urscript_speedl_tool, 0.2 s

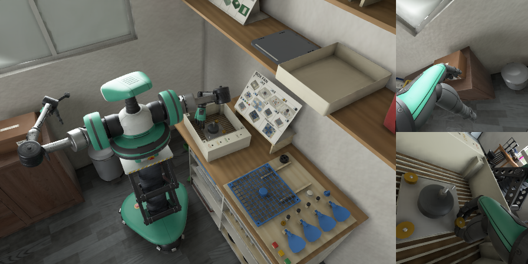R 27 1461 1376, 0 100 1, -16 1 -99, 21, tips 15 28 124, 24 64 125, 6 64 125, -10 40 66, -21 39 59. L -850 1176 1172, 0 100 0, 78 0 -63, 96, tips 15 12 123, 21 -106 124, 4 -106 125, -13 -107 122, -28 -104 102. Base. Camera 2271, 0 74 67, 100 1 0

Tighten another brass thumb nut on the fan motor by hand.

speedl(in_tool([0.000, -0.002, -0.004, 0.03, -0.02, 2.03]), a=5) # right
rq_move(247) # right
set_thumb([0.008, 0.071, -0.032]) # right
set_index([-0.006, -0.036, -0.014]) # right
set_middle([-0.005, -0.037, -0.018]) # right
set_ring([0.000, 0.000, -0.007]) # right
set_little([0.005, 0.000, -0.005]) # right
speedl(in_tool([0.000, 0.000, 0.000, 0.00, 0.00, 0.00]), a=5) # left
rq_move(0) # left
set_thumb([0.000, 0.000, 0.000]) # left
set_index([0.000, 0.000, 0.000]) # left
set_middle([0.000, 0.000, 0.000]) # left
set_ring([0.000, 0.000, 0.000]) # left
set_little([0.000, 0.000, 0.000]) # left
set_base([0.000, 0.000, 0.00])
